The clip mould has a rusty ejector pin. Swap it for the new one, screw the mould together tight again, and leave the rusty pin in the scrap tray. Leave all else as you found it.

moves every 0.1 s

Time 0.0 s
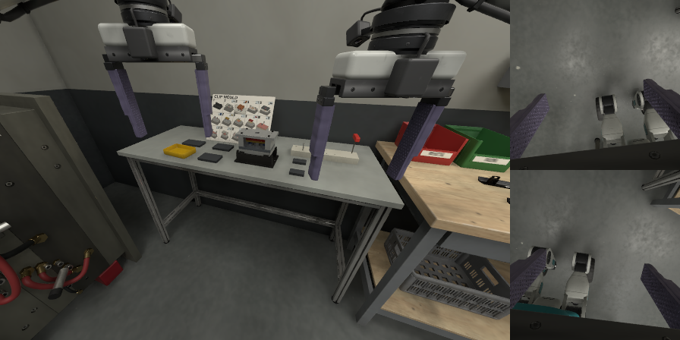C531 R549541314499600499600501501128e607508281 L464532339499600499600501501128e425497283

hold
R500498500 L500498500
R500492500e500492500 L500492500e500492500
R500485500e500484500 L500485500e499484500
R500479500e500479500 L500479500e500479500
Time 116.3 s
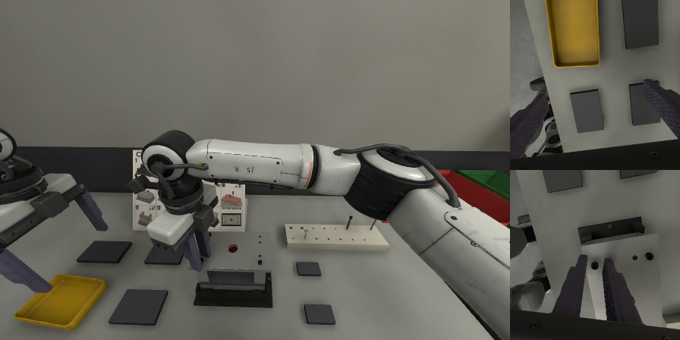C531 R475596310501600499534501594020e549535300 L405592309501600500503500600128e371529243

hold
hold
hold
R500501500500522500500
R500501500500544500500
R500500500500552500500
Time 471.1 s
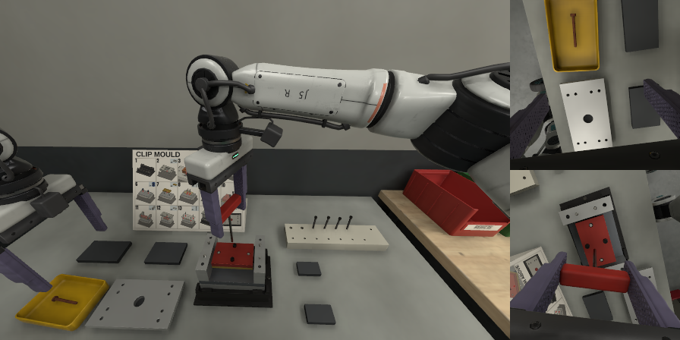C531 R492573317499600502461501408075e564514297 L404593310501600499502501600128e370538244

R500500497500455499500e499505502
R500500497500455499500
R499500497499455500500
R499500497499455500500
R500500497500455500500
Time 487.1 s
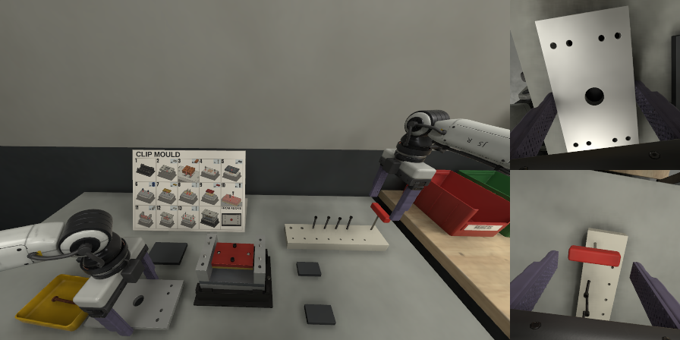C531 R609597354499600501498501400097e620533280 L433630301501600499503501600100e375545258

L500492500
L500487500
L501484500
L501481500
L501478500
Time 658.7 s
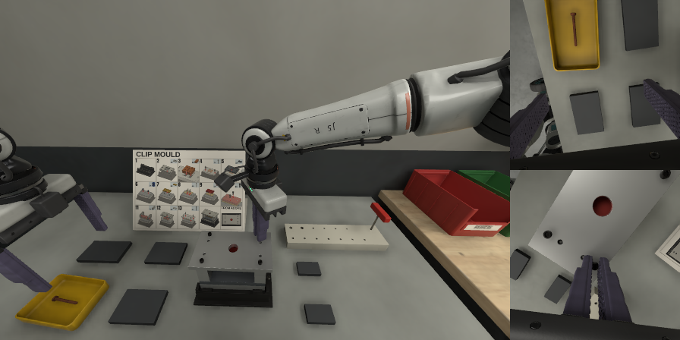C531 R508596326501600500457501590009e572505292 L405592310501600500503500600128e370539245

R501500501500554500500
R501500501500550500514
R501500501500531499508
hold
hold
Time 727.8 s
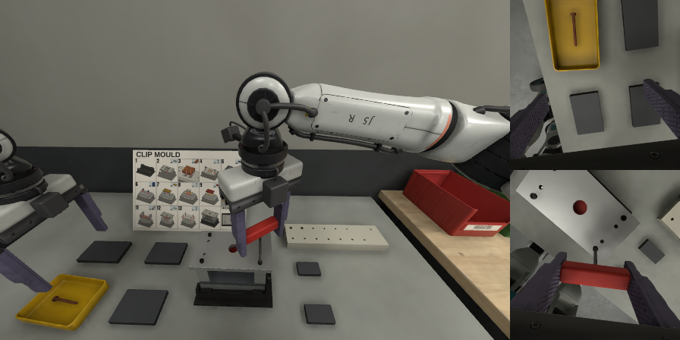C531 R509577308500600499586501552075e582522298 L405592310501600500503500600128e370539245

R500502500500501500500
hold
R500502500500504500500
R500502500500522500500
R499503501500541500500e501491497
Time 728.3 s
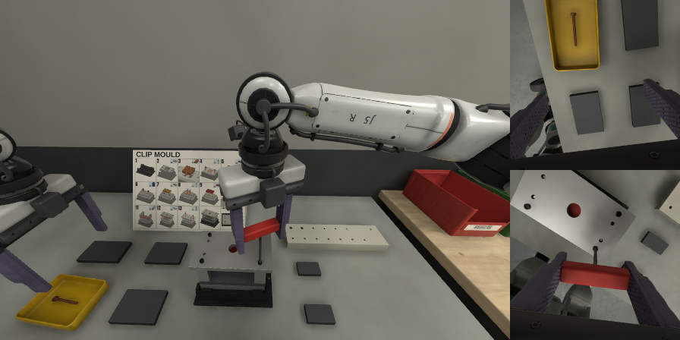C531 R509577308500600499592501538075e582521297 L405592310501600500503500600128e370539245

R499503501500550500500
R499503501500552500500
R499503501500552500500
R500503501500552500500e501489495
R500503501500552500500
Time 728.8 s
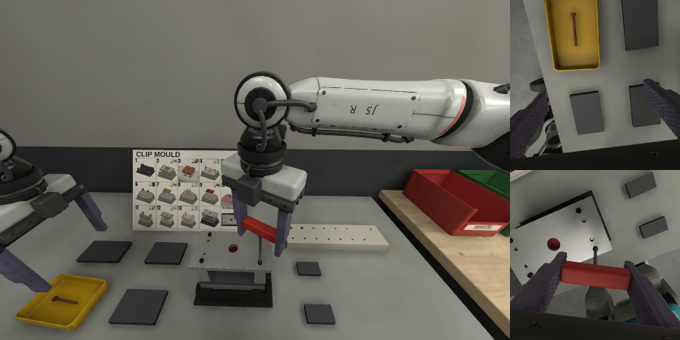C531 R509577308499600499584500446075e582515295 L405592310501600500503500600128e370539245

R500502501500552500500
R500502501500552500500
R500502501501552500500e500487494
R500502501501552500500
R500502501500552500500
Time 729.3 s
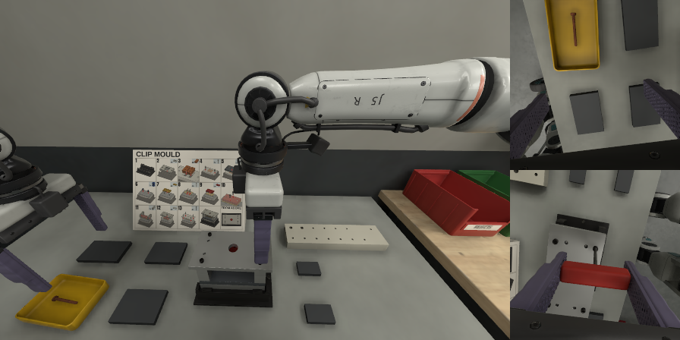C531 R509577307499600500501500400075e582509292 L405592310501600500503500600128e370539245

R500502502500552500500
R500502501500553500500e497484492
R500502501501553500500
R500502501501552500500
R501502501500552500500
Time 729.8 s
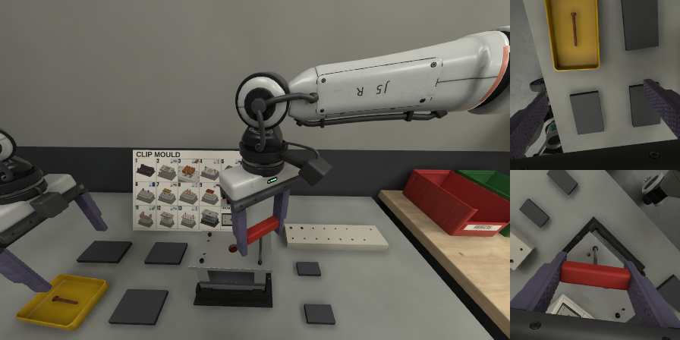C531 R508577308500600501412500453075e581502289 L405592310501600500503500600128e370539245

R501502501500552500500
R501502501501552499500e493483489
R501502500501553499500
R501501500500554500500
R501501500500550500500
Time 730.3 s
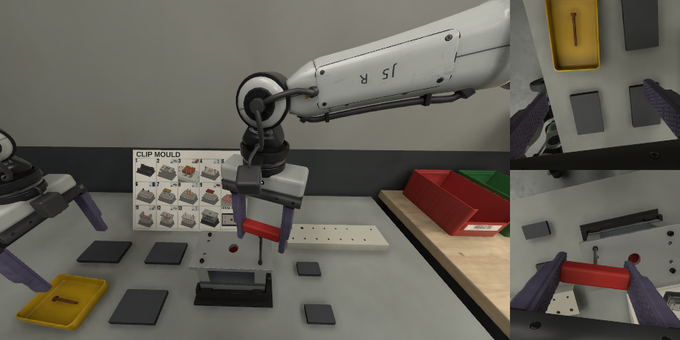C531 R508577308501600500411500546075e578494283 L405592310501600500503500600128e371539245

R501501500500532500500
R501501500500513500500
hold
hold
R501501501500497500500
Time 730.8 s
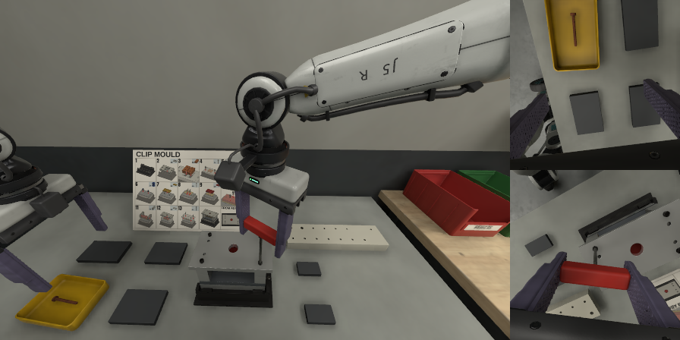C531 R508577308501600500420501560075e577492281 L405592310501600500503500600128e371539245

R501500501500491500500
R501499501500489500500
R501498501501490499500
R501496500501493499500
R501494500
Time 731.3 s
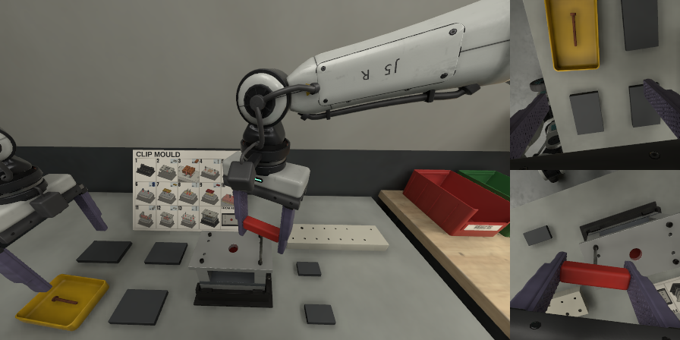C531 R508576308501600501412501547075e578493282 L405592310501600500503500600128e371539245

R500493500500499500500
R500492500500499500500
R504486502500497500500
R511482506500493500500
R528491513500484500500e523504497
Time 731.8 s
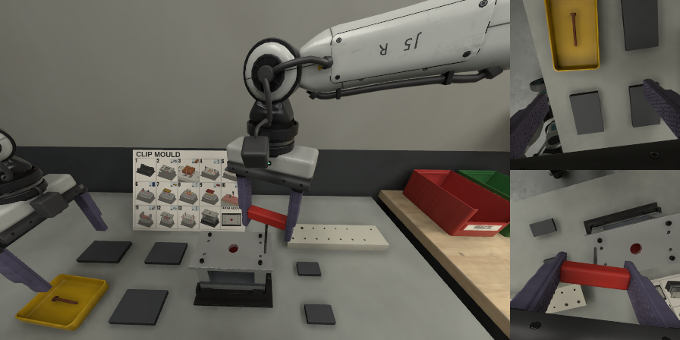C531 R512569310501600501408500538075e580492281 L405592310501600500503500600128e371539245

R543504520500476500500
R548510523499473500500
R547510524500473500500
R546510523501473499500
R546511522501473499500
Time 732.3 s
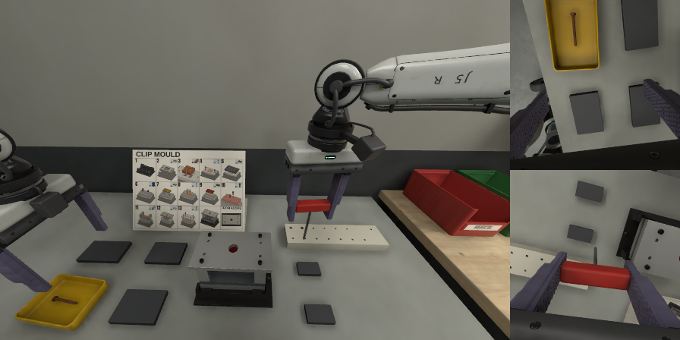C531 R538574322500600501401500488075e600502281 L405592310501600500503500600128e370539245

R546511522500473499500
R547511522500473500500e523516494
R547511521500472500500
R547510521501472499500
R548511521501473499500
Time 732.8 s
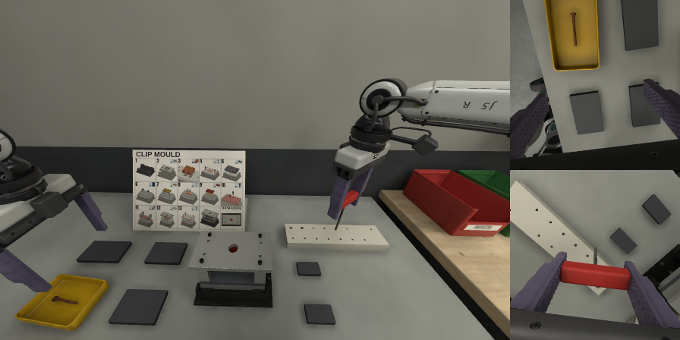C531 R565580334500600501420500440075e613512278 L405592310501600500503500600128e370539245

R548511521500473499500
R549512522500473500500
R549512523500473500500
R548512523501472499500e504510501
R546512523501472499500
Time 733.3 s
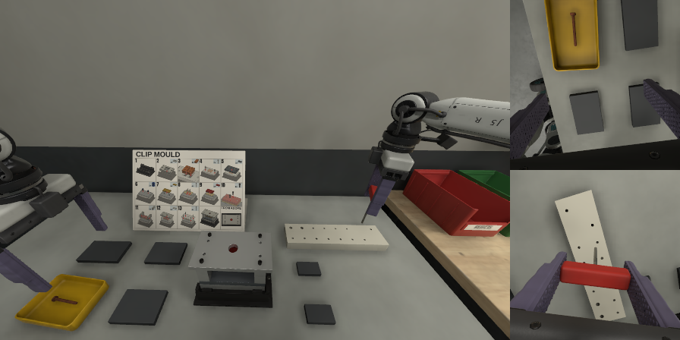C531 R592587346499600500461500408075e619521276 L405592310501600500503500600128e370539245

R545511522501473499500
R543513521501474499500
R533519516501480499500
R520525511501487500500
R508524506501493500500
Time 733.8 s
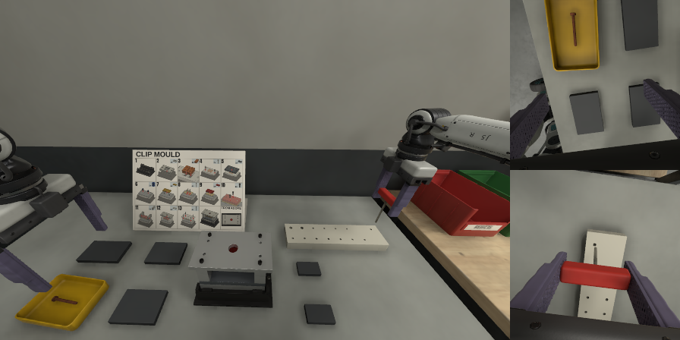C531 R610598354498600500497500400075e618528280 L405592310501600500503500600128e370539245

R501519503
R499510501500500499500
hold
hold
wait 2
R497503499
